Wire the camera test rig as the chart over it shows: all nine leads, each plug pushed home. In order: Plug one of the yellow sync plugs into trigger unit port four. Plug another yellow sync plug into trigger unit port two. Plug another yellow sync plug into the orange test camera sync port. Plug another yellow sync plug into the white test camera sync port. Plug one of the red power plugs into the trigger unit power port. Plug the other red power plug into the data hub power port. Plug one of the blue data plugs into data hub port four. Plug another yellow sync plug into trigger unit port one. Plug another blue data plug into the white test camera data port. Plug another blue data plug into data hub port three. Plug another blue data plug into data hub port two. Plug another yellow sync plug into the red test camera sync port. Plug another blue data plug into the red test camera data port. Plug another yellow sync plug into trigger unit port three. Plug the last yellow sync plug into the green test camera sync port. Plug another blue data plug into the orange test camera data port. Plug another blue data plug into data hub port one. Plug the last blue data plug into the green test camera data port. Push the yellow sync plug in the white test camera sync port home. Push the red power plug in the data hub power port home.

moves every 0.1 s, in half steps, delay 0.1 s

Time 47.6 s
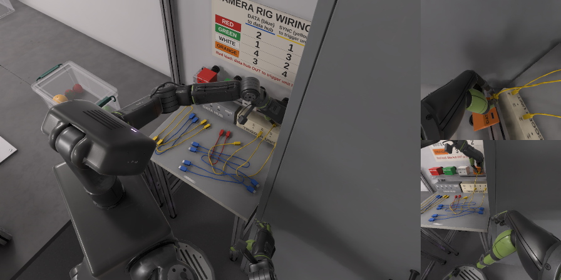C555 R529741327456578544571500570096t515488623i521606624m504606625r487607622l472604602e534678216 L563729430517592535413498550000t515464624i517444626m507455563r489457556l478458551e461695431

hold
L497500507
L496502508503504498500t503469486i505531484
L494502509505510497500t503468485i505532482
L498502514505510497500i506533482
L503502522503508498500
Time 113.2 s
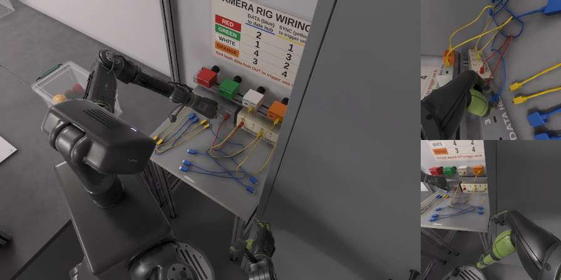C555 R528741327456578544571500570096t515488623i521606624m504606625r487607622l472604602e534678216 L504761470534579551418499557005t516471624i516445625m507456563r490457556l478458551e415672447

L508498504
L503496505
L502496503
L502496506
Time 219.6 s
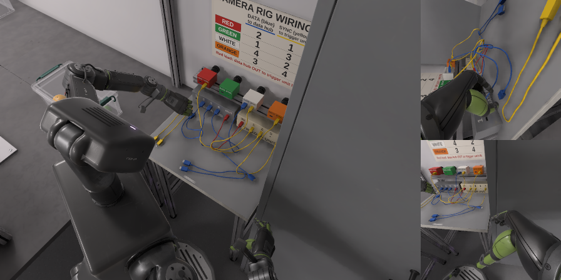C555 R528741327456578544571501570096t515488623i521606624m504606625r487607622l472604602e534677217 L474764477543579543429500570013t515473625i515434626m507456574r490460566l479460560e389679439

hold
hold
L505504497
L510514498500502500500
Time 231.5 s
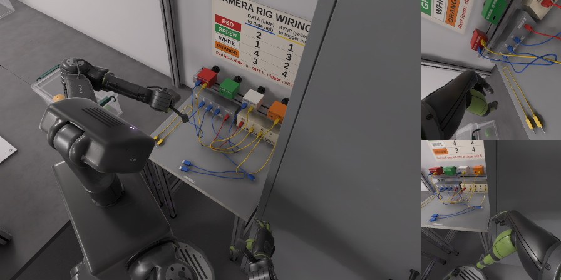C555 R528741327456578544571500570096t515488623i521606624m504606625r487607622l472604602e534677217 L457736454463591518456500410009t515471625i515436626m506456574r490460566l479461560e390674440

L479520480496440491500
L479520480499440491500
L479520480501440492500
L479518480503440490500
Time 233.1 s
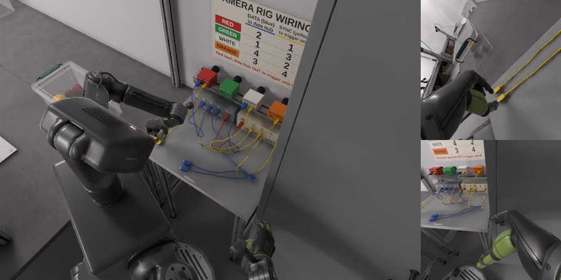C555 R528741327456578544571501570096t515488623i521606624m504606625r487607622l472604602e534677217 L445762440487598483580500441009t515471625i515436626m506456574r490460566l479461560e402689441

L500498500500500500500
hold
hold
L499504498
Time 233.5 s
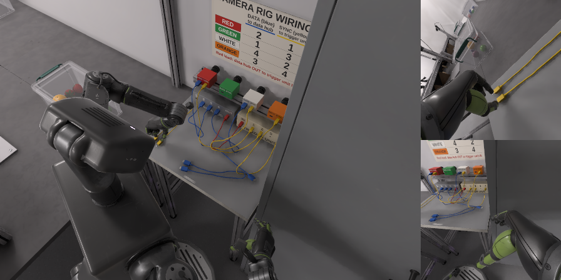C555 R528741327456578544571500570096t515488623i521606624m504606625r487607622l472604602e534677217 L445762440487598483581500441009t515471625i515436626m506456574r490460566l479461560e402689441

L499514498
L499524498
L499532498
L499532498500498500500
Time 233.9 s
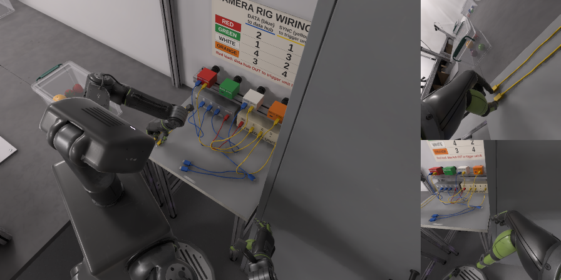C555 R528741327456578544571500570096t515488623i521606624m504606625r487607622l472604602e534677217 L445767440487598483581500441009t515471625i515436626m506456574r490460566l479461560e403691441

L499524498
L500514500
Lt500498500i500502500
Lt501494500i501506500
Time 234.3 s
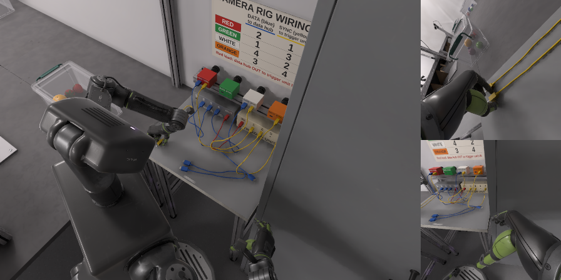C555 R528741327456578544571500570096t515488623i521606624m504606625r487607622l472604602e534677217 L445771440487598482581500442009t514470625i515436626m506456574r490460566l479461560e404693440

hold
L499500498t501493500i501508500
L500490497497502500500t500494499i501509499
L504482495496512501500t500495500i501509499
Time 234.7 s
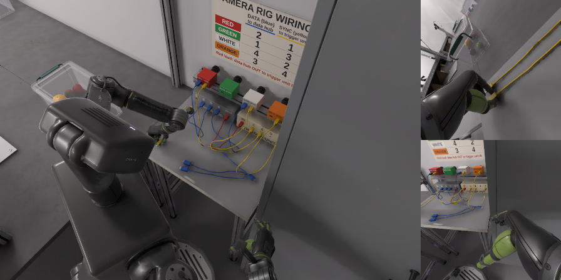C555 R528741327456578544571500570096t515488623i521606624m504606625r487607622l472604602e534677217 L445770440487598483581501442002t515465625i515439626m506457574r490460566l479461560e404693440

L505478494493524505500t501492497i502509497
L509484491490538510500t502482493i503517493m500500497r500500497l501499498e513496505
L513492491486550515500t503473488i505525488e523502506
L515496490487554519500i505526487m500500497r500500497l501500497
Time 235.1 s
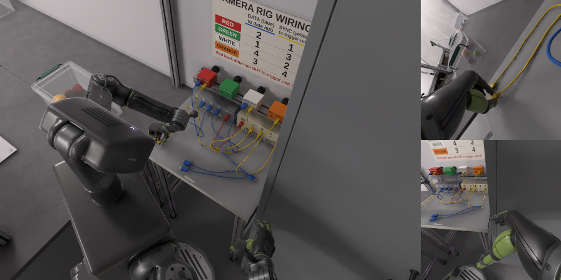C555 R528741327456578544571500570096t515488623i521606624m504606625r487607622l472604602e534677217 L447767438477595480566500425000t515464624i516442626m506457573r490460565l479461558e405692441

L516498489489556520500t503474489m500500497r500500497l500500498
L517500486491556519500i505526488m500500497r500500497l500500498
L516500484492556520500m500500497r500500497l500500498
L514500485496556522500e533508501
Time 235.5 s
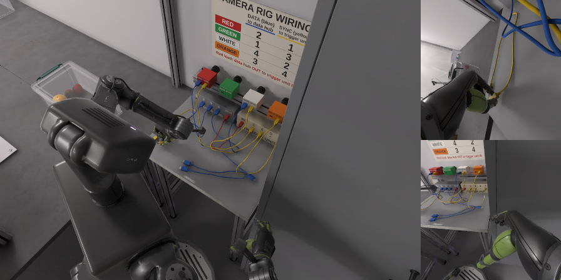C555 R528741327456578544571500570096t515488623i521606624m504606625r487607622l472604602e534677217 L450767436456589487529500404000t515464624i516443626m506456569r490460561l479460556e411695441

L514500485499556523500m500500497r500500497l500499498e539500504
L515502482500556522500e542496505
L512502482502556520500m500500497r500499498l500499498e545490505
L509502481504552519500e547490504
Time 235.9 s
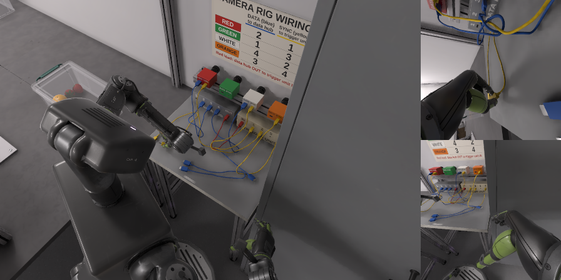C555 R528741327456578544571500570096t515488623i521606624m504606625r487607622l472604602e534677217 L452767434441581505492500400000t515463624i516443626m507456566r490460558l479460553e419696442

L509504484505546518500m500499497r500499499l500499498e543494502
L504510488505534514500e532500500
L500516493502518506500r499499499
L498518497501508502500
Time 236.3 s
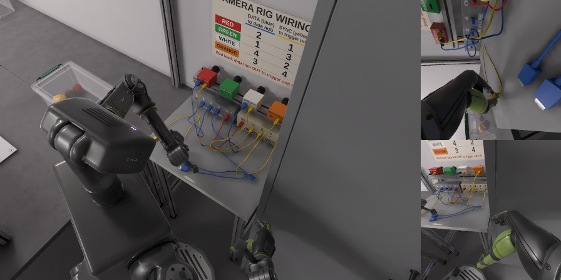C555 R529741327456578544571500570096t515488623i521606624m504606625r487607622l472604602e534677217 L454769432437571530457500410000t515463624i516443626m507455563r490459557l478458551e428694442

L499514498500502500500
L499508498t505474489r500499499
hold
hold
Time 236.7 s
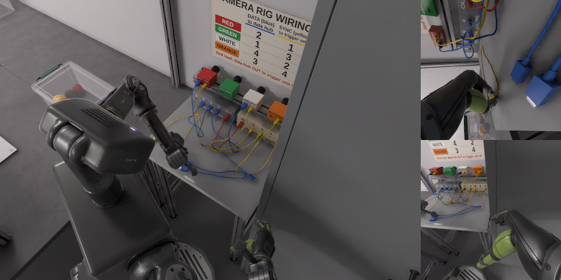C555 R528741327456578544571500570096t515488623i521606624m504606625r487607622l472604602e534677217 L454770432437571532456501410000t514463624i516443626m507455563r490458556l478458551e429696442

hold
hold
L499510498500500503500
L499514498
hold
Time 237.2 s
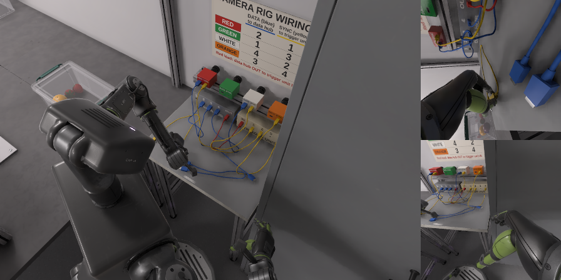C555 R528741327456578544571500570096t515488623i521606624m504606625r487607622l472604602e534677217 L454771431436570532455500411000t514463624i516443626m507455563r490458556l478458551e429696441

L499508498498500501500
hold
hold
L500494497497504500500
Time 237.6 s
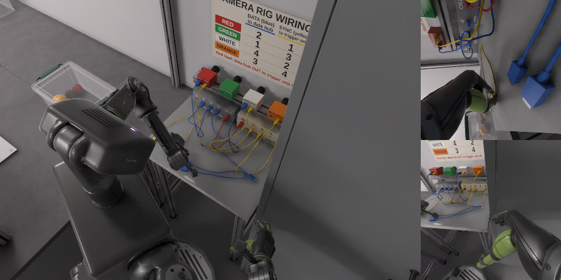C555 R528741327456578544571500570096t515488623i521606624m504606625r487607622l472604602e534677217 L454771432435569533455501411000t515462624i516444626m507455563r490458556l478458551e430697441

L502482496497508500500e502484506
L500470497500510500500e509474509
L500468497500508500500e511470509
L500480497500504500500e506482505
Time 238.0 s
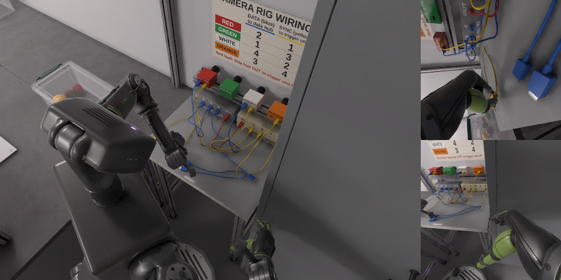C555 R529741327456578544571501570096t515488623i521606624m504606625r487607622l472604602e534677217 L455768431437569535451500413000t516462624i516443626m507455563r490458556l478458551e431694442

L499492498e503494500
hold
hold
hold
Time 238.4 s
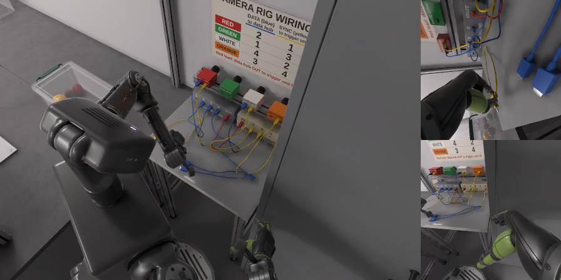C555 R529741327456578544571500570096t515488623i521606624m504606625r487607622l472604602e534677217 L455766431438569537449500414000t516463624i516442626m507455563r490458556l478458551e432691443

hold
L509490489499508498500t504470485i506531484r500499500e519492499
L522480480499516498500t505469484i507532483e544476501
L536464468500524500500t505468484e573462496
L548452457500530500500e587454488
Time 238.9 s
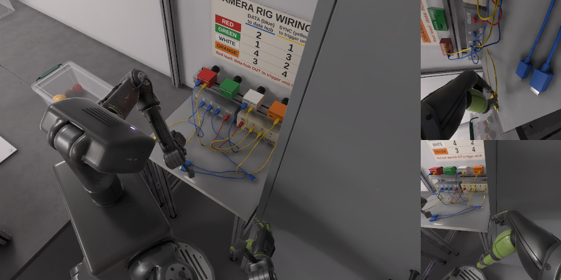C555 R528741327456578544571500570096t515488623i521606624m504606625r487607622l472604602e534677217 L457764429441570540444500417000t516463624i516443626m507455563r490457556l478458551e436689443

L554448455499534498500e583450483
L552452456499536498500e574454480
L550462460500536500500e561466479
L548472464500536500500e547478480
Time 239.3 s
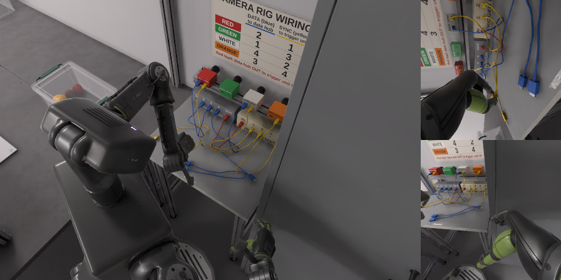C555 R529741327456578544571500570096t515488623i521606624m504606625r487607622l472604602e534677217 L468755421451571551427500431000t516463624i516443626m507455563r490457556l478458551e454679440

L547478470499536498500e536478482
L547480472497536500500e528472488
L545482473497536500500e525470487
L544482472499536498500
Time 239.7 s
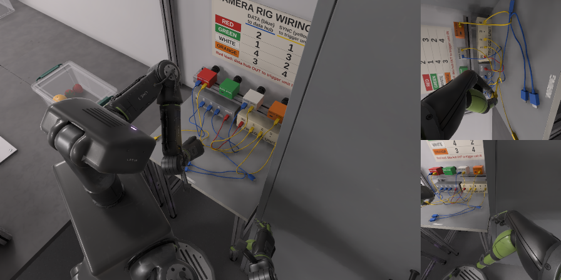C555 R529741327456578544571500570096t515488623i521606624m504606625r487607622l472604602e534677217 L481749413469571563410500457000t516463624i516443626m507455563r490457556l478458551e463673436

L544482469499536498500
L544482472497536500500
L546482478497536500500e500472500
L546482485499536498500e484480509
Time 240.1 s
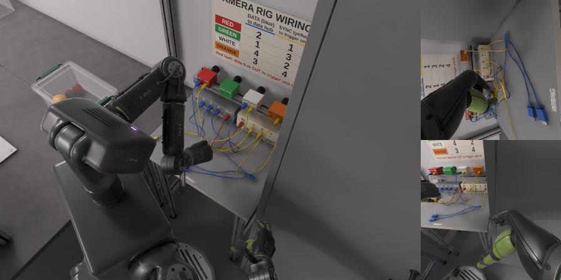C555 R529741327456578544571500570096t515488623i521606624m504606625r487607622l472604602e534677217 L492745407488572569401499483000t516463624i516443626m507455563r490457556l478458551e467667433

L547484497497536500500e463482521
L546484507497536500500e447482529
L546484514497536500500e440482530
L549484514497538500500t504469485e439480528
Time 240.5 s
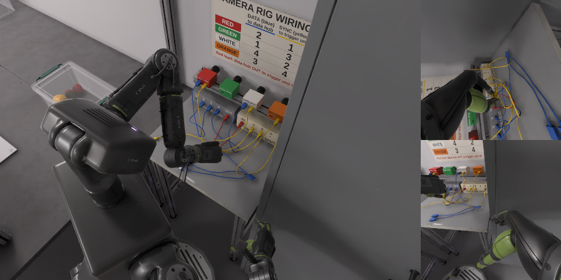C555 R529741327456578544571500570096t515488623i521606624m504606625r487607622l472604602e534677217 L503742406506572569401499510000t516463624i516443626m507455563r490457556l478458551e461662437

L548484513497538500500e440484525
L548484513497536500500e443496520
L549488517497534500500e445504519
L552494525499530498500e451516517
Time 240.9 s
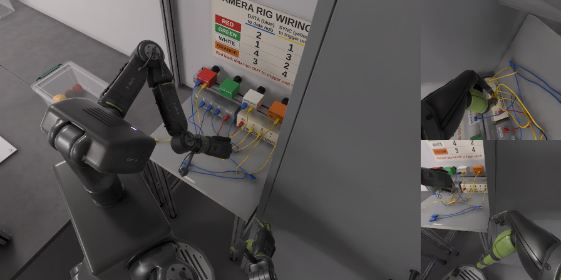C555 R529741327456578544571500570096t515488623i521606624m504606625r487607622l472604602e534677217 L515739408524573564407499537000t516463624i516443626m507455563r490457556l478458551e449659442

L558506538499522498500e461532515
L562516550497516500500e485528506
L564522553497512500500
L563528549499508498500
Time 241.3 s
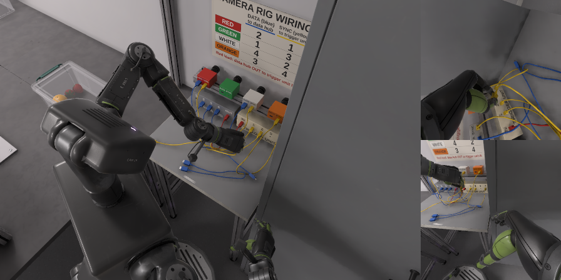C555 R528741327456578544571500570096t515488623i521606624m504606625r487607622l472604602e534677217 L527739414535573558415499552000t516463624i516443626m507455563r490457556l478458551e442664445

L555538537499506498500
L550540526
L546544517
L544544513t503468485i507533483
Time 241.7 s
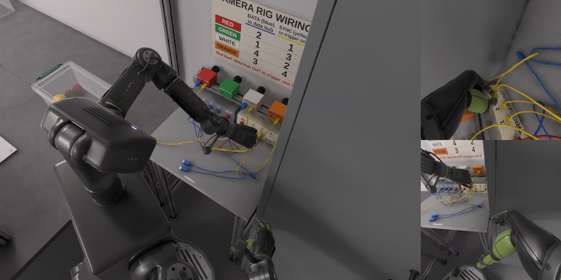C555 R529741327456578544571500570096t515488623i521606624m504606625r487607622l472604602e534677217 L542748424538574556418499557000t516463624i516443626m507455563r490457556l478458551e449669443

L542540515
L540534516
L538528515
L533520516
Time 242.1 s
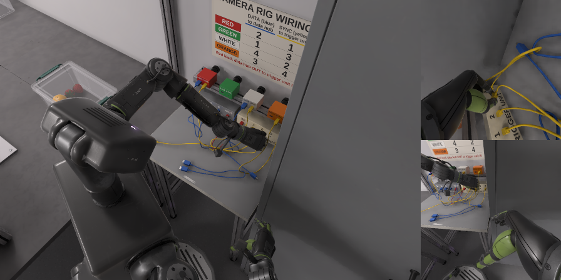C555 R529741327456578544571500570096t515488623i521606624m504606625r487607622l472604602e534677217 L552757427538574555418500557000t515463624i516443626m507455563r490457556l478458551e457676439

L524514513
L514510510
L506504505
hold
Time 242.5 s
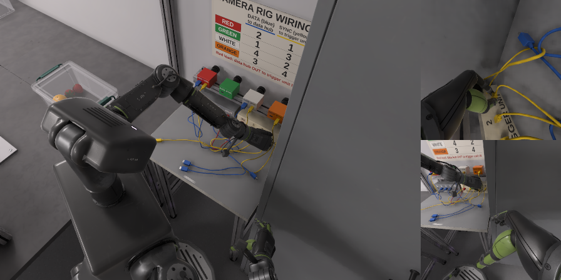C555 R529741327456578544571500570096t515488623i521606624m504606625r487607622l472604602e534677217 L558761430538574555418500557000t515463624i516443626m507455563r490457556l478458551e461680436

hold
hold
hold
hold
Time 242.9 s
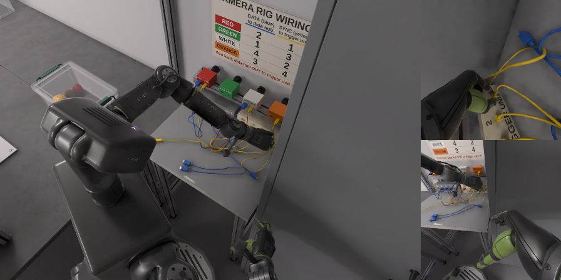C555 R529741327456578544571500570096t515488623i521606624m504606625r487607622l472604602e534677217 L558761430539574555418500557000t515463624i516443626m507455563r490457556l478458551e461680436

L498498501
hold
L498498501
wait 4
L499498506
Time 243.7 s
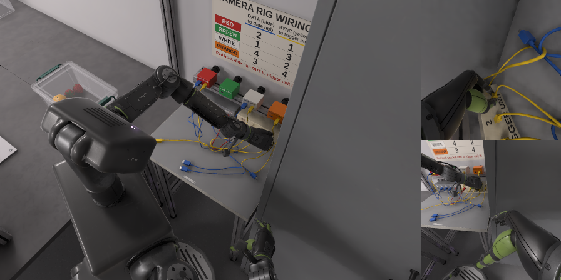C555 R529741327456578544571500570096t515488623i521606624m504606625r487607622l472604602e534677217 L558761431539574555418500557000t515463624i516443626m507455563r490457556l478458551e461680436

L501498509
L502498510
L502496510
L503496508
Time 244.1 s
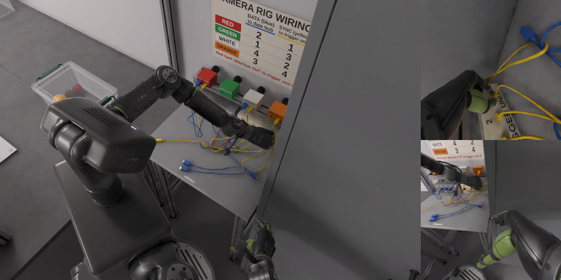C555 R529741327456578544571500570096t515488623i521606624m504606625r487607622l472604602e534677217 L559761432539574555418500557000t515463624i516443626m507455563r490457556l478458551e461680436

L502496506
L502496506
L503496508
hold
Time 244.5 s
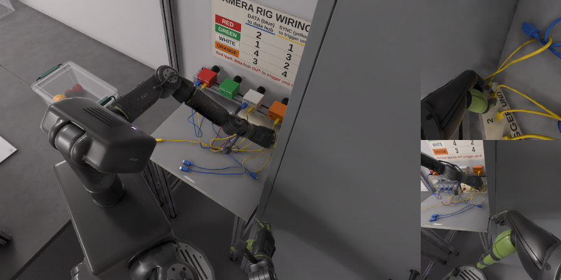C555 R529741327456578544571500570096t515488623i521606624m504606625r487607622l472604602e534677217 L560761433539574555418500557000t515463624i516443626m507455563r490457556l478458551e462680435

hold
L501498504
hold
hold
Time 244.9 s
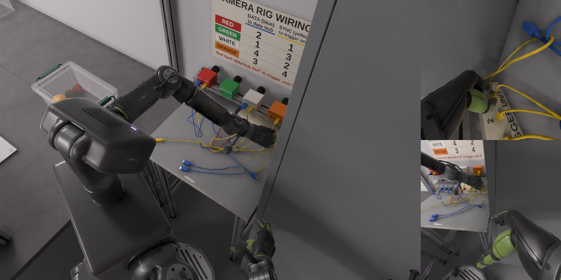C555 R529741327456578544571500570096t515488623i521606624m504606625r487607622l472604602e534677217 L560761434539574555418500557000t515463624i516443626m507455563r490457556l478458551e462680435

hold
hold
hold
hold
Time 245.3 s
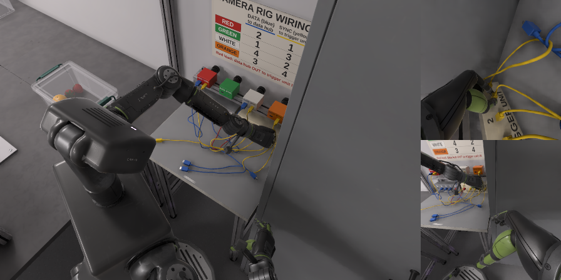C555 R529741327456578544571500570096t515488623i521606624m504606625r487607622l472604602e534677217 L560761434539574555418500557000t515463624i516443626m507455563r490457556l478458551e462680435

L502498513500502500500
L502498520500506500500
L503496525500508500500
L503494529500508500500
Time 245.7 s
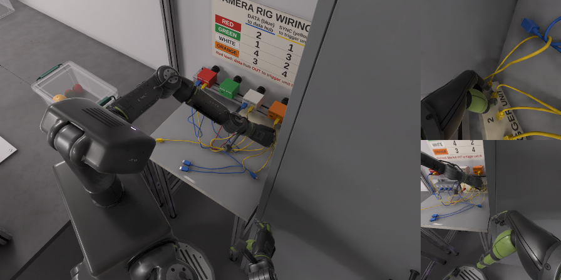C555 R529741327456578544571500570096t515488623i521606624m504606625r487607622l472604602e534677217 L560761435540574554420500560000t515463624i516443626m507455563r490457556l478458551e462679435

L504496534500506500500
L505496535502504499500
L503496532502502499500
hold
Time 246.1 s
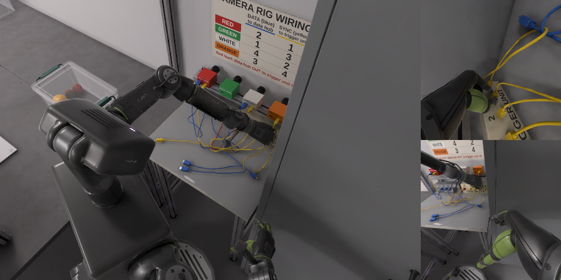C555 R528741326456578545571500570096t515488623i521606624m504606625r487607622l472604602e534677217 L561761436544574550424500565000t517462624i516442626m507455563r490457556l478458551e462679435

hold
L504496527502494499500i507535482
L503496515502486499500
L504498502503480500500
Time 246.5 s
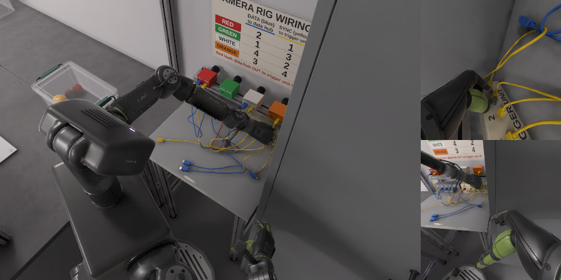C555 R528741327456578544571500570096t515488623i521606624m504606625r487607622l472604602e535677217 L561761436543575550424500565000t517462624i516442626m507455563r490457556l478458551e462679435

L503498500502484499500
hold
hold
hold
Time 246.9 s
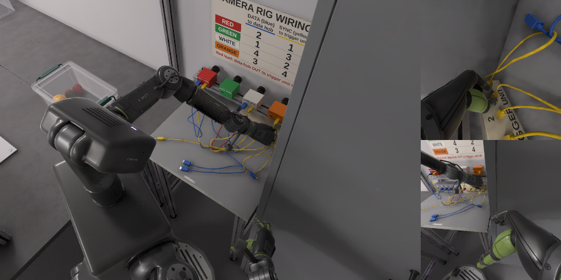C555 R529741327455578544571500570096t515488623i521606624m504606625r487607622l472604602e535677217 L561761436539574554419500558000t516463624i516443626m507455563r490457556l478458551e463679435

Lt503471486i506531484m500500501
Lt501485494i503517493m500502503r500502504l501502502
Lt499501499i500499498m500500506r500504506l500501504
Lt499507500i499493499m500501507r500502505l500502505
Lt499507500i498492499l500501505
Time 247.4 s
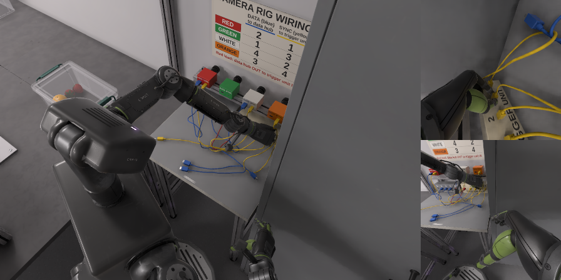C555 R529741327456578544571500570096t515488623i521606624m504606625r487607622l472604602e534677217 L561761436539574554419500558000t516464625i516443626m507456565r490458558l479460552e463680435

Lt499507500i498493500m500500502r500500502
Lt499503500i499497500m500500502r500501503l501500504
Lt500501500i500500501m500500502r500500502l501500504
L495496496t500499500r500500502l501500504
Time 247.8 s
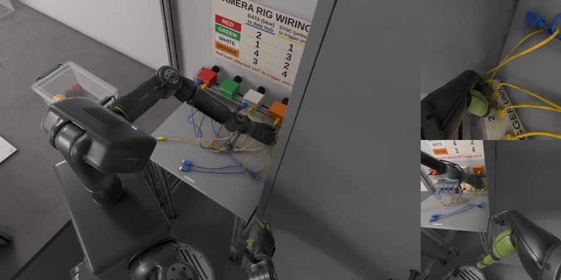C555 R529741327456578544571500570096t515488623i521606624m504606625r487607622l472604602e534677217 L562761437539574555419500558011t515471624i515435625m507456571r490460563l478461558e463679435

L490492490m499500502
L483482483r500500501
L471474472
L457468467m500500501
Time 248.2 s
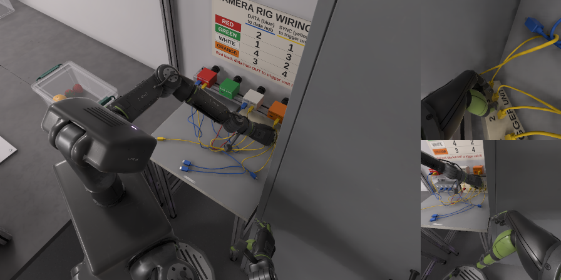C555 R529741327455578544571501570096t515488623i521606624m504606625r487607622l472604602e534677217 L560759434539574555418500558010t515471624i515435626m506457573r490460566l479461562e462678436

L445464467
L437460469500498500500l500500499
L433456467500492500500l500500498e458468520
L429450464498486501500e463464516
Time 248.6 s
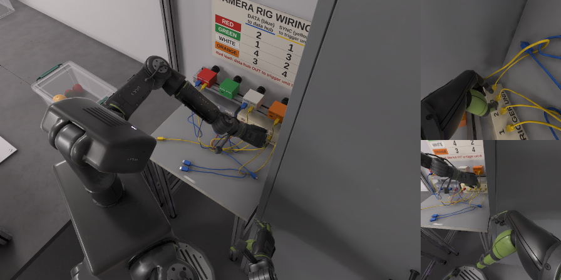C555 R529741327456578544571500570096t515488623i521606624m504606625r487607622l472604602e534677217 L549752427539574555418500557010t515471624i515435626m506457574r490460566l479461562e453673441

L424444465500482503500
L421454470500472503500l500500499
L422468479498460501500
L423482488498450501500e503504500
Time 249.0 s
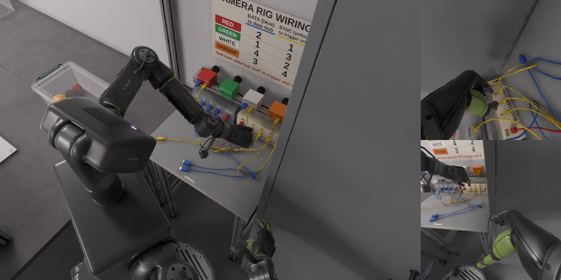C555 R529741327455578544571501570096t515488623i521606624m504606625r487607622l472604602e534677217 L535742421532574559412500548010t515471624i515435626m506457574r490460566l479461560e444667444

L425488494500442503500
L424490497500438503500
L423492498498438501500
L421492499500438500500
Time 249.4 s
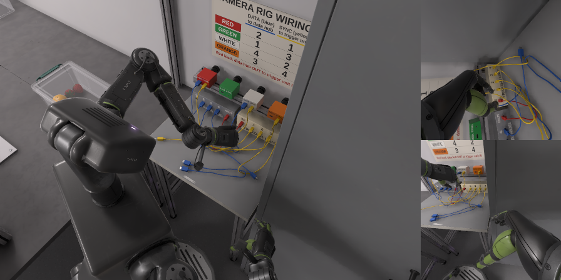C555 R529741327456578544571500570096t515488623i521606624m504606625r487607622l472604602e534677217 L515738419504575566400500506010t515471624i515435626m506457574r490460566l479461560e445669444

L420492500500436500500e528518491
L419496503498438501500
L420502512500438503500
L418514526501440502500e491518501
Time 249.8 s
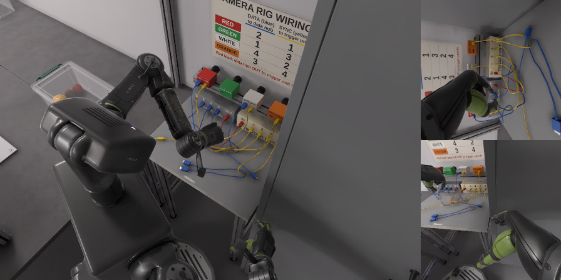C555 R529741327456578544571500570096t515488623i521606624m504606625r487607622l472604602e534677217 L497736419475576560408500461010t515471624i515435626m506457574r490460566l479461560e449674442

L415528540500442500500e479496508
L415536550500442500500e468492510
L415538552500442500500e451500514
L416538551499444498500
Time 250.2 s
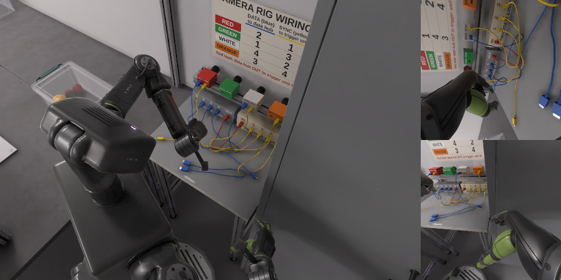C555 R529741327456578544571500570096t515488623i521606624m504606625r487607622l472604602e534677217 L478741426452577543433500426010t515471624i515435626m506457574r490460566l479461560e443675444

L416538551499446498500
L418538550500446500500
L421538548500448500500
L431540544500456500500
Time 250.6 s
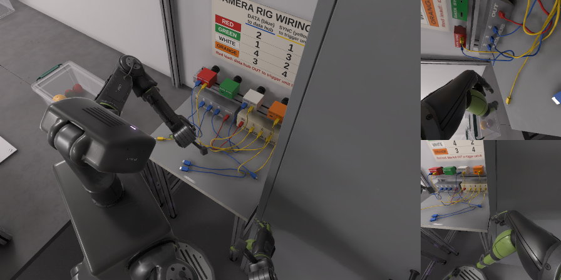C555 R528741327456578544571500570096t515488623i521606624m504606625r487607622l472604602e534677217 L462749435441577522464500407010t515471624i515435626m506457574r490460566l479461560e428678446

L446544535502468499500e466506500
L464542525502480499500e484508499
L479532515500490500500e494506499
L487518506500496500500
